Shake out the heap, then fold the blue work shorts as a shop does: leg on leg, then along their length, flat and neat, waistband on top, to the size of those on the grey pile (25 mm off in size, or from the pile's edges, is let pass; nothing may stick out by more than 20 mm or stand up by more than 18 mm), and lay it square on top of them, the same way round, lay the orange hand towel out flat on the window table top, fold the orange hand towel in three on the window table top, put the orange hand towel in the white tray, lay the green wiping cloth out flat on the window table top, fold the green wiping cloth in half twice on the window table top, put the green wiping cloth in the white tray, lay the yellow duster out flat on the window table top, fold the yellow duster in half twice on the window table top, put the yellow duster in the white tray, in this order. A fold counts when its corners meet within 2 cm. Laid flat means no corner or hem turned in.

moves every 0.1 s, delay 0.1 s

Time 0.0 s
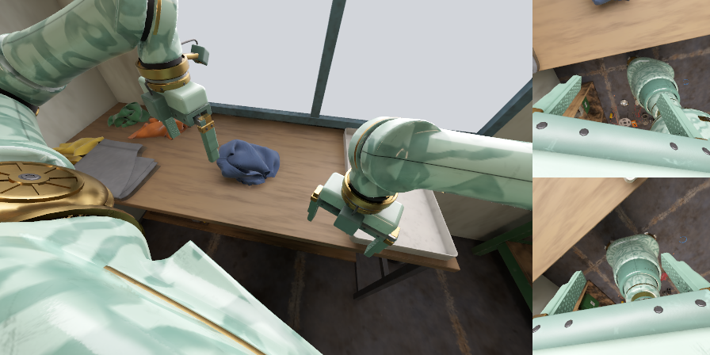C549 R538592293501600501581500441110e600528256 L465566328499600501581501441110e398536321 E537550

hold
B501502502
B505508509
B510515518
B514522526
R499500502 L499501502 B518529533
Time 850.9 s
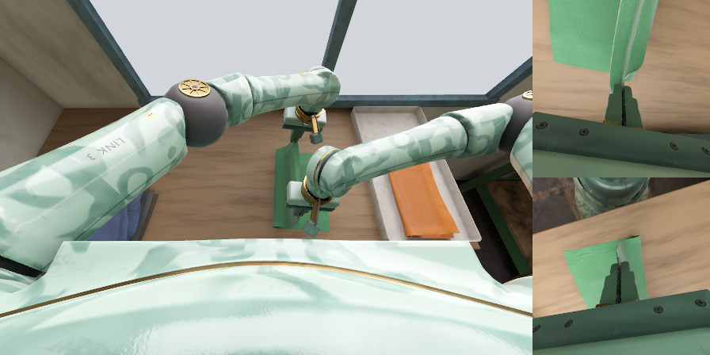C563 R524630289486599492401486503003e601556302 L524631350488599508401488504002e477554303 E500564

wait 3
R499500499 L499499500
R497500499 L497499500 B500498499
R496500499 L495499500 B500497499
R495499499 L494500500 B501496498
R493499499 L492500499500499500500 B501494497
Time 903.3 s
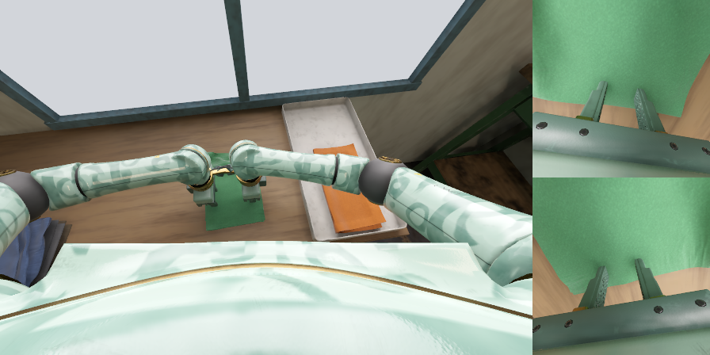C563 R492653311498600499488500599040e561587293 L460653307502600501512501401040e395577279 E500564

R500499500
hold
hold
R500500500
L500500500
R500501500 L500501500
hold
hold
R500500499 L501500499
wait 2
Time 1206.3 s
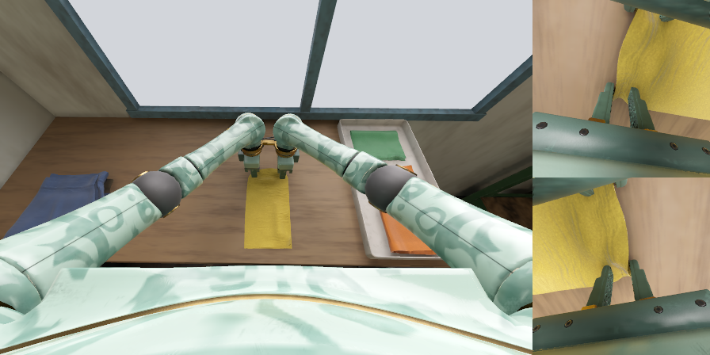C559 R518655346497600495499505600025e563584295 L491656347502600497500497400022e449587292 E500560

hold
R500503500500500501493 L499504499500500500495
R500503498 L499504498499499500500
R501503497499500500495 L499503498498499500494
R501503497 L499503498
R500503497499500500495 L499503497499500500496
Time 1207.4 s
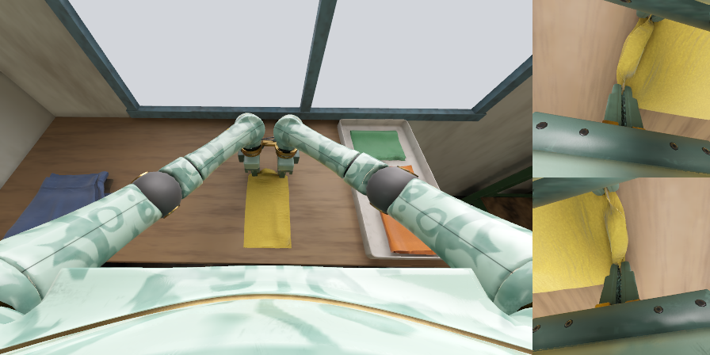C559 R517655344497600493499507600003e564585295 L491656345503600494501494400002e449587292 E500560

hold
L499503498
hold
L498503498
hold
hold
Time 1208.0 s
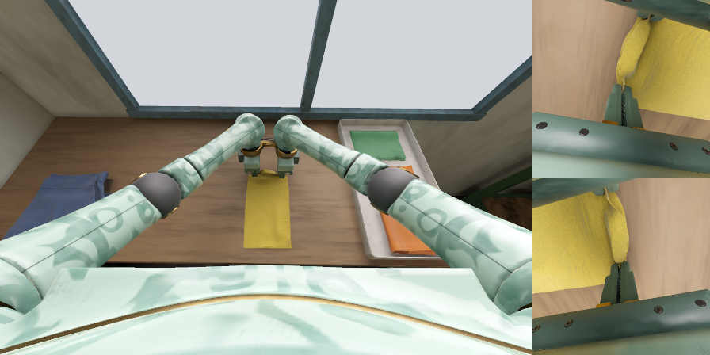C559 R517655343496600493499507600002e565585294 L491656345503600494501494400002e448587292 E500560

R501501498 L499500498500500501500
R501498498 L498497497501500501500
R501493498501500500500 L498493496502501501500
R500489496502500499500 L499490495502501501500
R500488493502500499500 L499489492502500500500
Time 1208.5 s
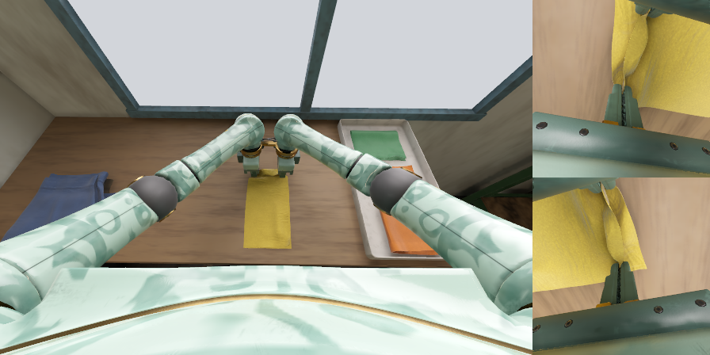C559 R518653343497600494499506600002e566585294 L491654343501600496500496400002e446588290 E500560

R500488492502500500500 L499488490502500500500
R500488492502500500500 L499488491502500500500
R499489491502500500500 L501488492502500500500
R500491493502500500500 L501490493502500500500
R500494495 L501493495
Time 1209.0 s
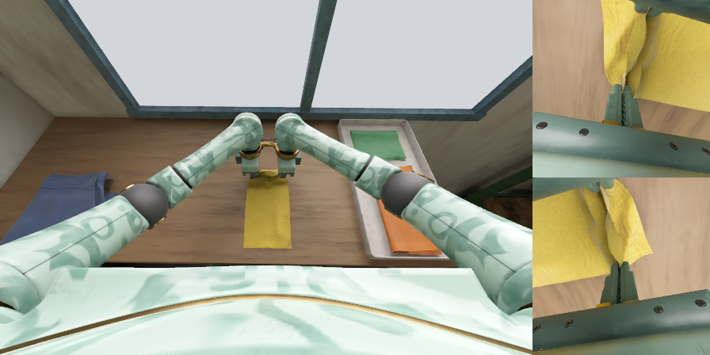C559 R517647338497600498499502600002e572586293 L491647339502600500500500400002e441591287 E500560

R500497498 L500497497
hold
hold
hold
hold
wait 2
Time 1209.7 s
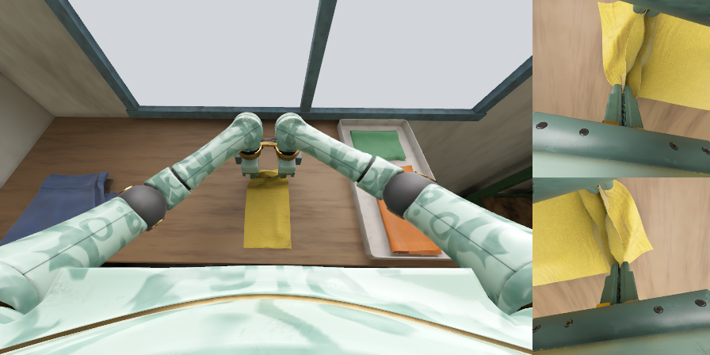C559 R517646338497600499499501600002e573586292 L491646338501600501500501400002e440592287 E500560

L501500500
hold
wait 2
R500499500501500500514
R500499501501500500511
R500499502500500500500
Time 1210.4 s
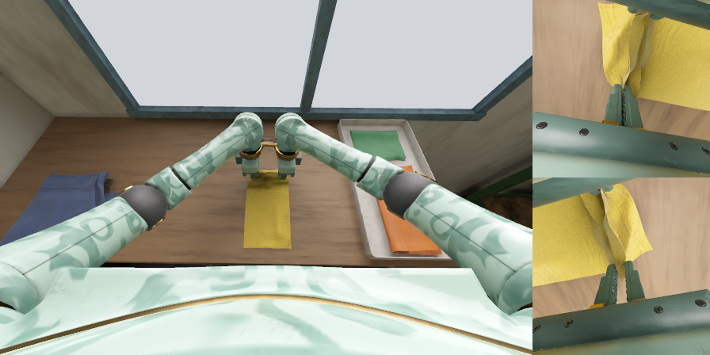C559 R517646338497600500499500600016e573586292 L491646338501600501500501400002e440592287 E500560

R500499503500500500508
R500498504
R500498504499500500517
R500496505
R501495506498500500517
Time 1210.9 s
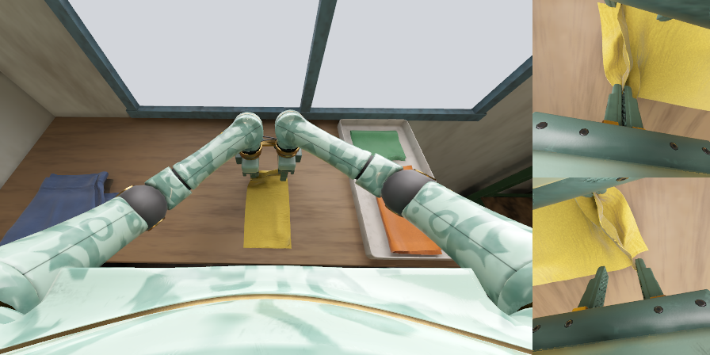C559 R517645340497600499499501600041e572586293 L491646338501600501500501400002e440592287 E500560

R501494507497500500500
R501494507497500500508
R500495506
R500496505499500500500
L500499499
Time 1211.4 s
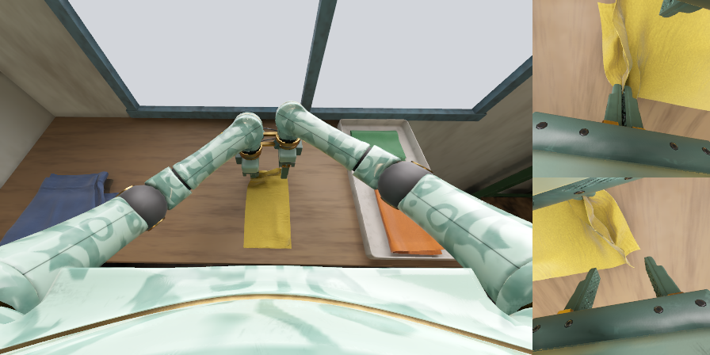C559 R518643344497600495499505600066e570583296 L491646338501600501500501400002e440592287 E500560

hold
R500500500
hold
R500500500500500500505
R499502499498500501500
R498505498496500502500
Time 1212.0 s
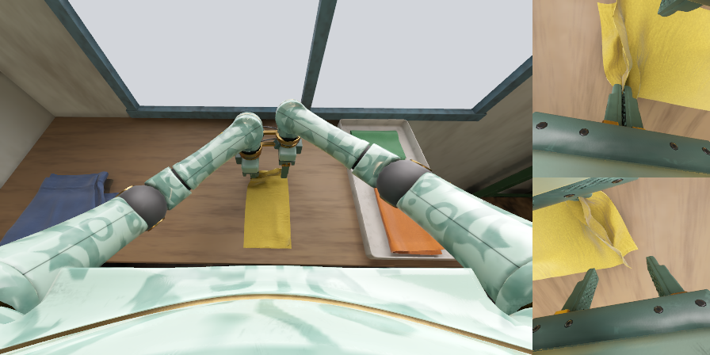C559 R518642344497600494499506600071e569582296 L491646338501600501500501400002e440592287 E500560

R497508498495500504500
R497511498493501505503
R497513498493501504500
R498513498495500502500
R499513497496500501500
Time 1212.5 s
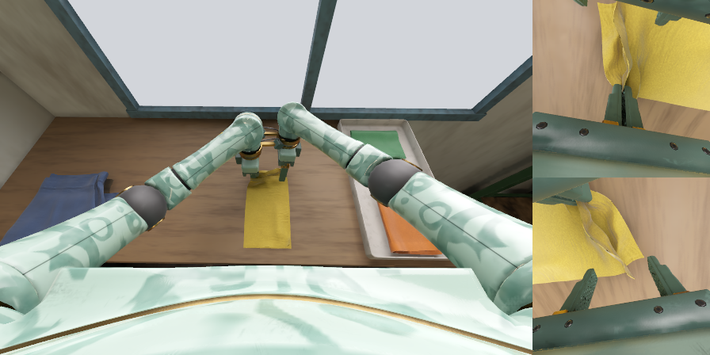C559 R516648343490598482499517598074e564582297 L491646338501600501500501400002e440592287 E500560

R500512496496500500500
R501509497497500500500
R500506498498500500500
hold
hold
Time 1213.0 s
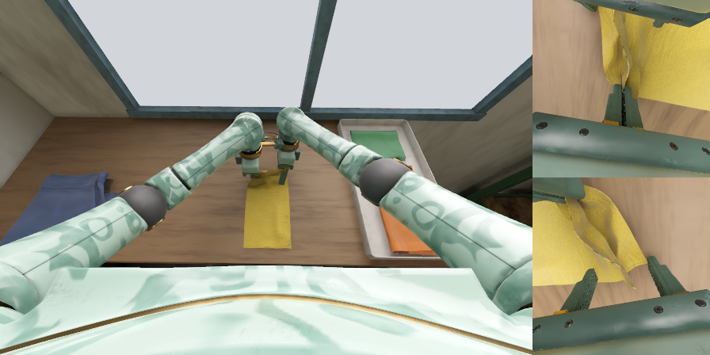C559 R516653343490597477499523597073e560582297 L491646338501600501500501400002e440592287 E500560

hold
R499501499500500502503
R497500499499501504486
R495499498499501505500
R495497497498501504484
R498494496498500503500
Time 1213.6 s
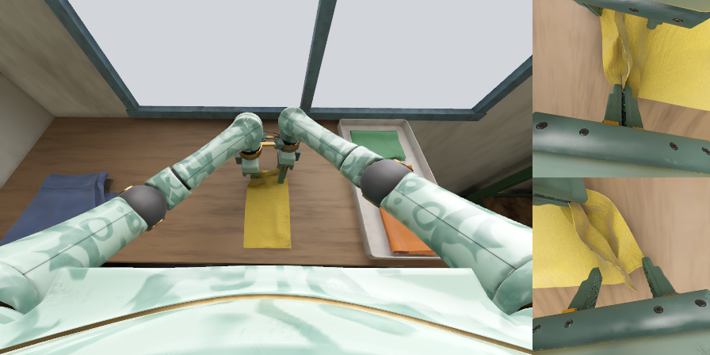C559 R515653342486596477499523597059e561582296 L491646338501600501500501400002e440592287 E500560

R500493496498500501494
R500493496
R499494498499500500500
hold
hold
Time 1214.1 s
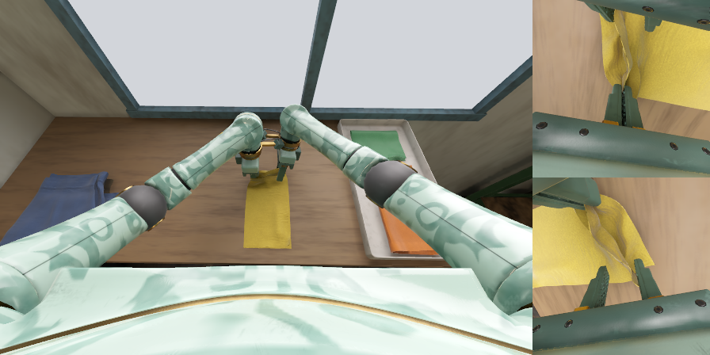C559 R514650340484595474499526597038e562583296 L491646338501600501500501400002e440592287 E500560

hold
R501497500501500499504 L500502502
R502495501503500498511 L501505504499500500500
R503494503505499496500 L502507506498500500500
R504493504506499495500 L501508507498500500500
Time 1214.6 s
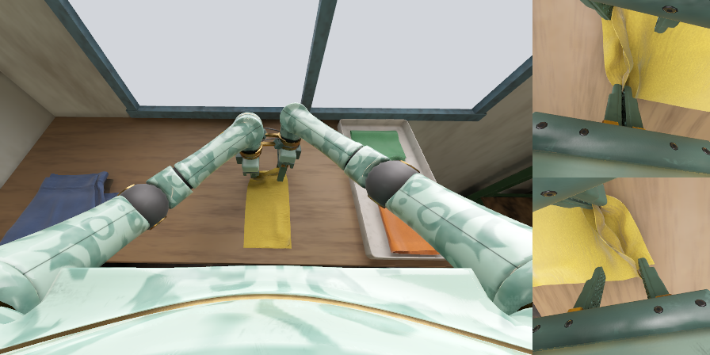C559 R515648341485596477499523597049e563583296 L491648339501600499500499400002e441591287 E500560

R504495507507499495500 L500509507498500500500
R503498510507499495500 L500510507
R503501512507499496500 L500510507499500500500
R503503511507499496500 L499509508
R502503509506500497500 L500507506
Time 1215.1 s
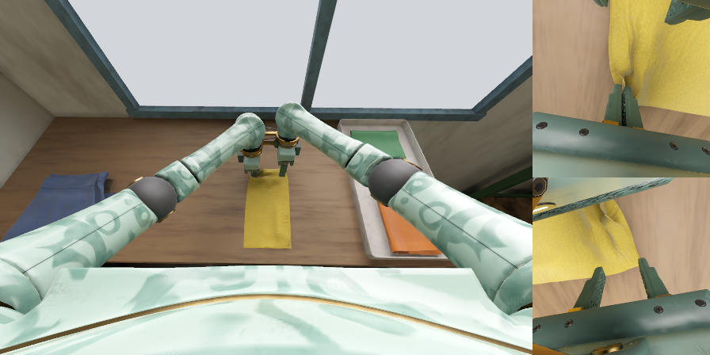C559 R517647346494599489499511599049e564582297 L491653344501600496500496400002e446589290 E500560

R501502506504500498500 L500505503
R501500503 L500503501500500500500
R500500501501500499500
R500500500
hold
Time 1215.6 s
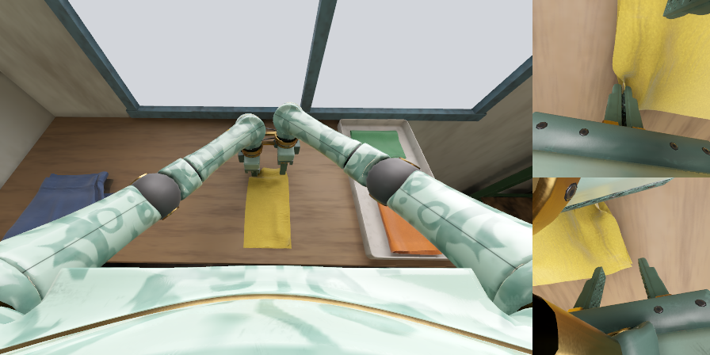C559 R517648348497600494499506600049e563582297 L491655345501600496500496400002e448587291 E500560

R500500499500500500503
R500501499
R500503499500500500493
R499506499
R499508500
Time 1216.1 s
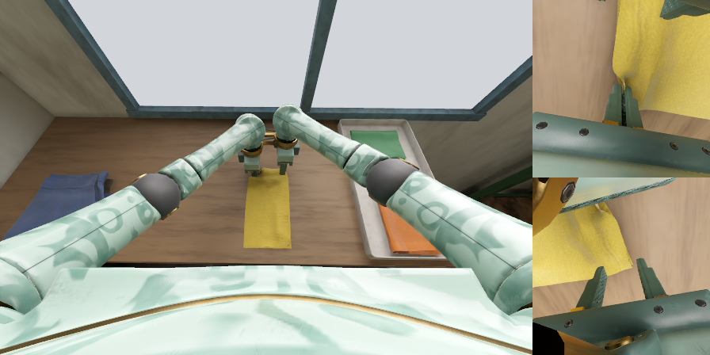C559 R517649348497600494499506600044e563582297 L491655345501600496500496400002e448587291 E500560

R499509499
R500509499
R500506498
R499504499500500500503
hold
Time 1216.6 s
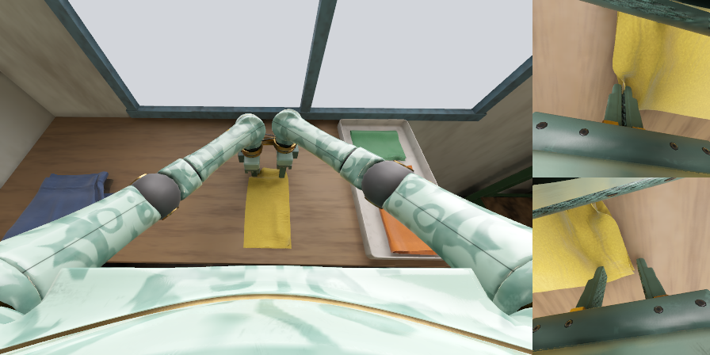C559 R517653348497600494499506600046e561583296 L491655345501600496500496400002e448587291 E500560

R500500500501500500494
hold
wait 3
R500500499
R500502499
R500503499
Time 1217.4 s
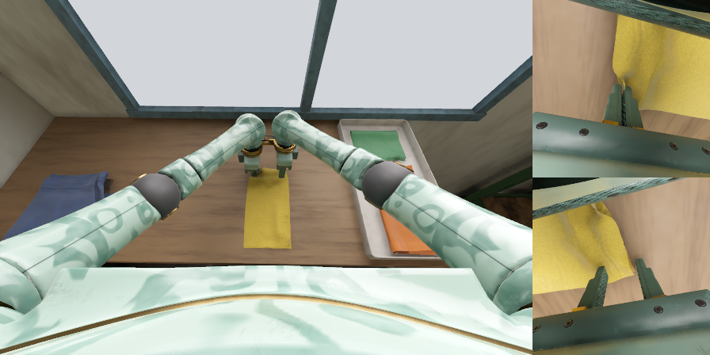C559 R517654348497600495499505600041e561583296 L491655345501600496500496400002e448587291 E500560

R500503499
R500503500
R500503500
R500504499
R500503499
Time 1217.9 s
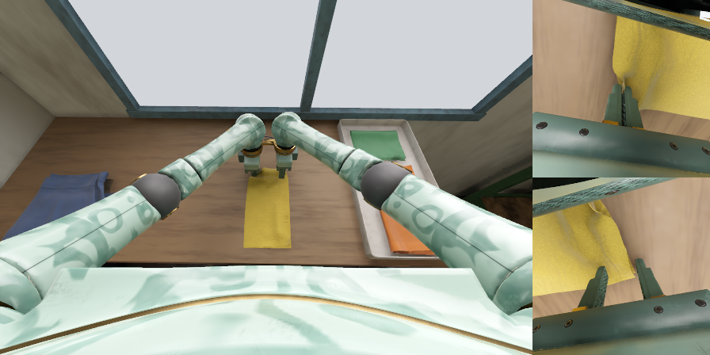C559 R517655348498600495499505600041e561583296 L491655345501600496500496400002e448587292 E500560

hold
hold
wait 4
R500503499498500501496
R500502498
R500503496498499501494
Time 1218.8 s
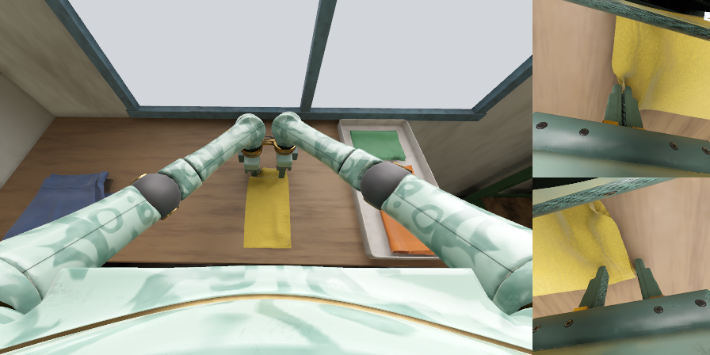C559 R517655348497600494499505600037e561583296 L491655345501600496500496400002e448587291 E500560

R500503495498499501500
R500503495498500501493
R500503494
R500503494498500500495
R500503494497500500500
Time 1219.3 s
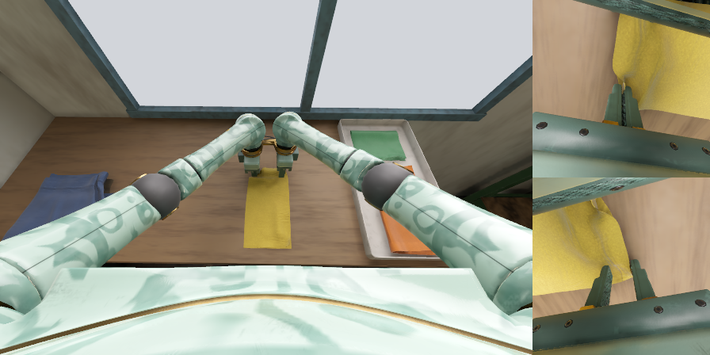C559 R517655347496600494498506600025e561584295 L491655345501600496500496400002e448587291 E500560

R500503494497500500494
R500503493
hold
hold
R500499500500500500500
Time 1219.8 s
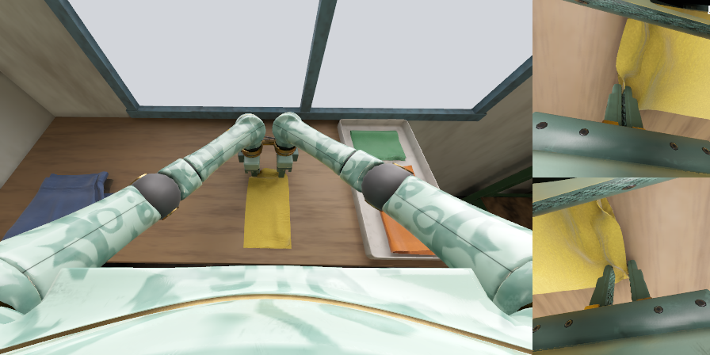C559 R517655346496600492498508600021e561584295 L491655345501600496500496400002e448587291 E500560

hold
hold
R500500499
hold
hold
R500501499
hold
R500502499
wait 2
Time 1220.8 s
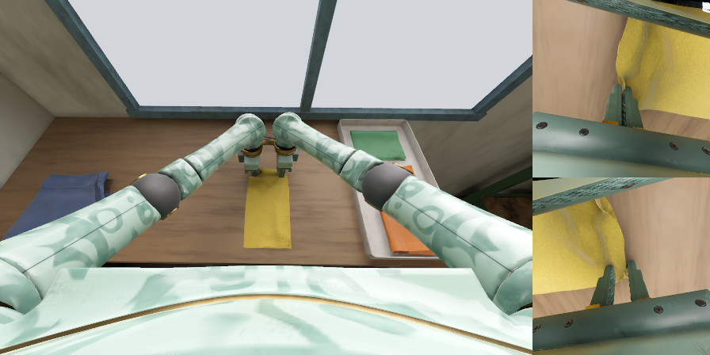C559 R517655346497600493498507600019e561584296 L491655345501600496500496400002e448587291 E500560

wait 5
R500501499
hold
hold
R500501499500500500494
R500501498499500500500
R500502497498500500490
R500501497
R500501497499501500495
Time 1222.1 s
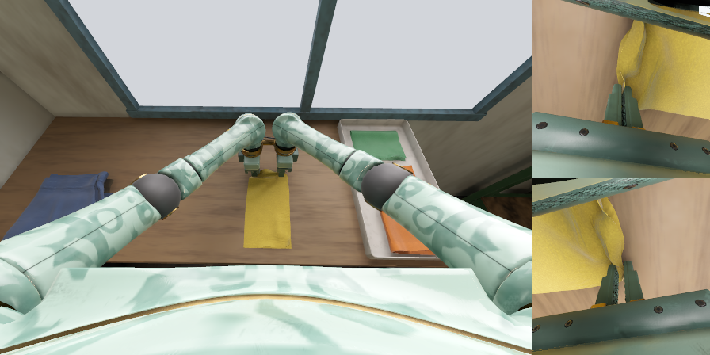C559 R517655346497600491498509600010e561584296 L491655345501600496500496400002e448587291 E500560

R500501497500501500495
R500502497500500500500
hold
R500501498
hold
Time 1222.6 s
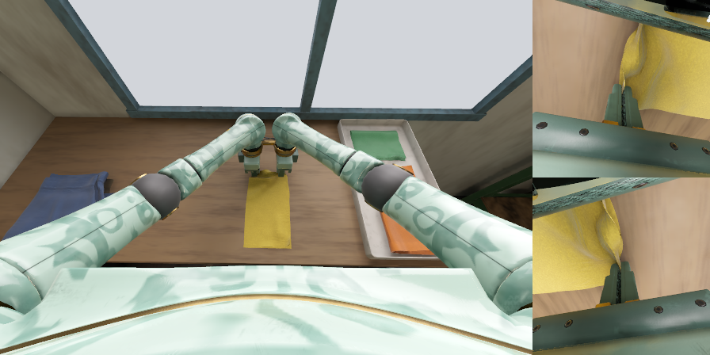C559 R517655344497600491499509600003e562584295 L491655345501600496500496400002e448587291 E500560

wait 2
R501499499501500500500 L500497499
R501496498 L499494498
R501491497502500499500 L499491496
R501487496504500499500 L498489495501500499500
R500486494504500500500 L498488494502499499500
